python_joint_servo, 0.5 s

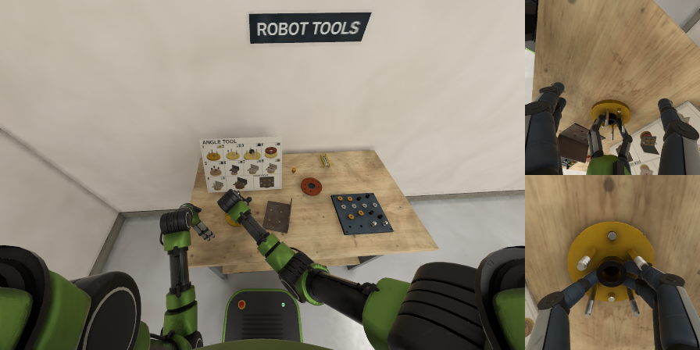R joints -44 19 79 -23 -66 -143, 509 135 31, -2 -1 -100, -99 -17 2, 31, tips 0 -26 145, 12 24 147, -12 20 146. L joints 12 -17 129 -1 -70 -156, 427 262 97, 13 -22 -97, 86 50 0, 126, tips 0 75 145, 12 -74 147, -12 -74 147. Torso joints 667. Base. Head 0 52. Camera 108 1 847, 62 0 -78, 0 -100 0
right.servo_j([-0.760, 0.327, 1.384, -0.393, -1.155, -2.498])
right.gripper.move(0.031)
right.move_thumb(0.000, -0.026, 0.145)
right.move_index(0.012, 0.024, 0.147)
right.move_middle(-0.012, 0.020, 0.146)
left.servo_j([0.213, -0.289, 2.247, -0.011, -1.218, -2.730])
left.gripper.move(0.126)
left.move_thumb(0.000, 0.075, 0.145)
left.move_index(0.012, -0.074, 0.147)
left.move_middle(-0.012, -0.074, 0.147)
torso.move(0.667)
base.move(0.000, 0.000, 0.000)
head.move(0.001, 0.901)

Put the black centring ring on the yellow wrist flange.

right.servo_j([-0.759, 0.329, 1.380, -0.391, -1.155, -2.498])
right.gripper.move(0.042)
right.move_thumb(0.000, -0.033, 0.145)
right.move_index(0.012, 0.029, 0.147)
right.move_middle(-0.012, 0.028, 0.147)
head.move(-0.001, 0.901)
